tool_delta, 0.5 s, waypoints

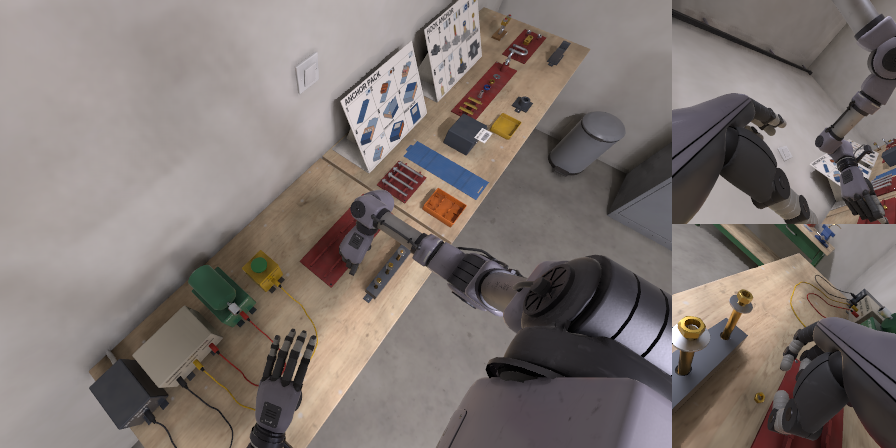R 66 894 322, 0 100 -1, -56 -1 -83, 13, tips 15 27 108, 23 66 109, 5 44 74, -11 40 66, -27 38 59. L -64 675 41, 28 43 86, -13 90 -40, 96, tips 15 12 123, 26 -105 124, 5 -106 125, -16 -106 122, -40 -102 103. Base. Head -52 63. Camera 1754, 0 89 45, 100 0 0

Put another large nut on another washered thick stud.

R500500531501501452499t500500500i500500500m500500499r500500500l500499499 L500500500500500500500t500500500 B500500500
